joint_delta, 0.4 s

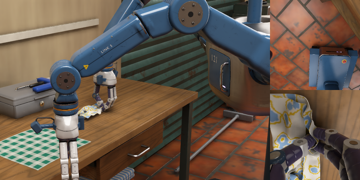R joints 146 36 112 -54 -37 -117, 478 -365 19, 3 -2 -100, -77 64 -3, 0, tips 0 -8 146, 12 5 147, -12 4 147. L joints 125 0 66 0 -57 90, 660 225 70, 0 0 -100, 0 -100 0, 126, tips 0 75 145, 12 -74 147, -12 -74 147. Torso joints 615. Camera 717 1200 567, -21 -93 -29, -98 22 1

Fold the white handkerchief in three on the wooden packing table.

R522523471553433484501t500510496i500494497m500492497 L499500498500499500500
